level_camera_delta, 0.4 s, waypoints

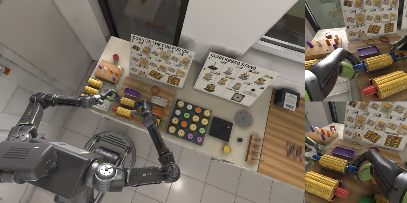R -96 1113 278, -49 85 18, 33 -2 95, 11, tips 14 33 124, 24 60 126, 6 58 125, -10 43 56, -22 42 51. L -255 1114 328, 56 82 -15, -28 1 -96, 13, tips 14 -34 125, 24 -62 126, 6 -61 125, -10 -43 56, -22 -42 51. Base. Camera 1159, 0 96 26, 100 0 0

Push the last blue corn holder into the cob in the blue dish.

R499500500500500500489t503512497i499493498m500495498r500499500l501499501 L492501503500500500520t501510500i500493500m500491500r500502504l500501503 B500500500
